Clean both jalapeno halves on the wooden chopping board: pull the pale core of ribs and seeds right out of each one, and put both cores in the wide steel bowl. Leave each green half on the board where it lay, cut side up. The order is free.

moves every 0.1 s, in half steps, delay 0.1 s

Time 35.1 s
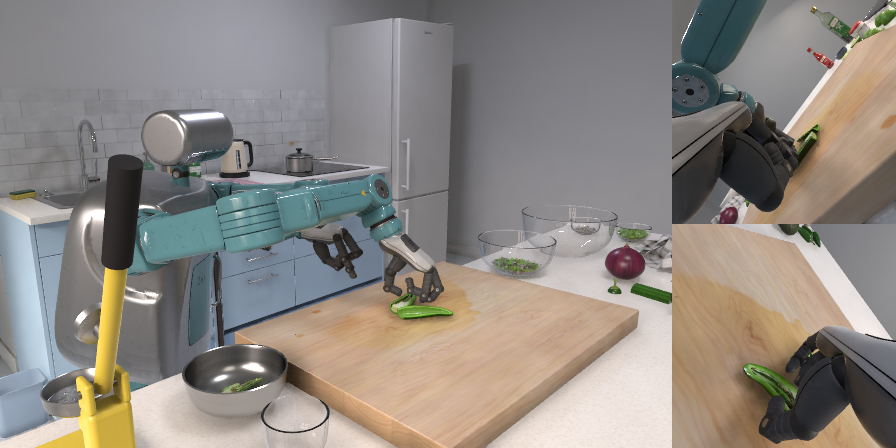C513 R533596498489599505589512456022t517522606i517572607m507544574e464545453 L506585507553583480442552562000t521456580i518452625m506456574e481562607

Ri501495500 L551520421e486512429
Ri501495500 L549516432
Ri501495500 L543512445
Rt500499500i499500500 L535510461
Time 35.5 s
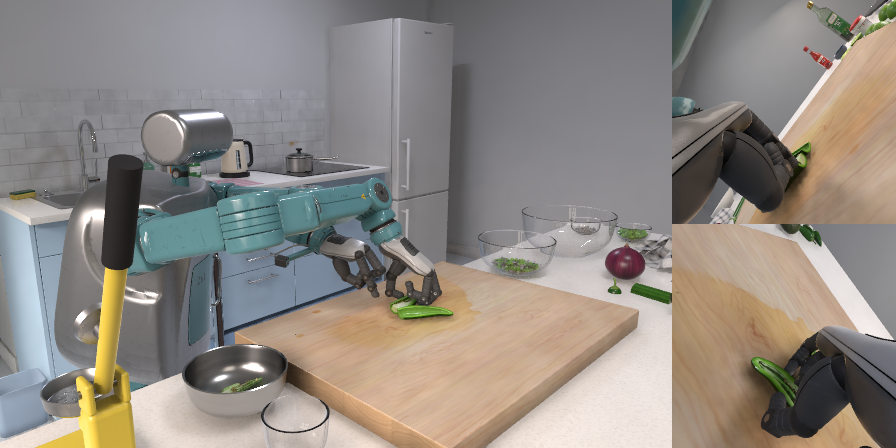C513 R533597498489599505589512456014t517526606i518567608m507544574e464545453 L516589491553582480442552562000t521456580i518452625m506456574e478564592

Rt500501499i500498499m500500499 L526506471498500499500
Rt501505498i501495497m500500497 L513502484
Rt501508497i502492496
Rm500500497
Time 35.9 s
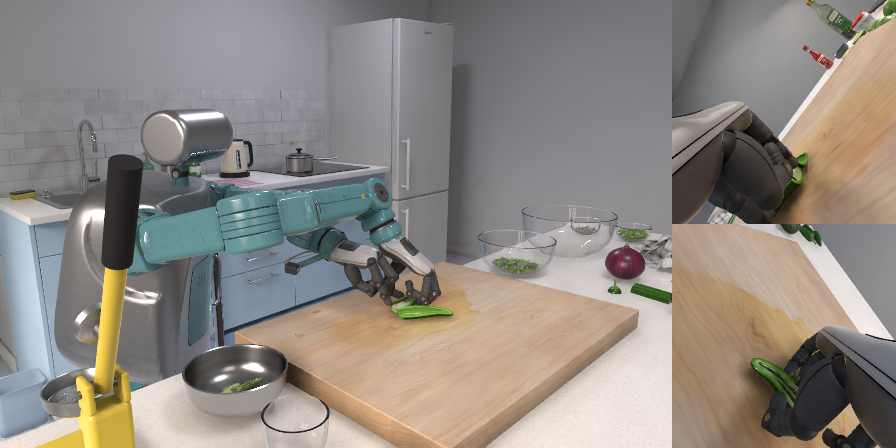C513 R533597498489599505589512456013t517527606i518565607m507544572e464545453 L521590486553582479442553562000t521456580i518452625m506456574e476565585

Rt501509498i502490497m500500497
Rt501509498m500500497
Ri501489496m500500497
Rt501510497i501489495m500500497
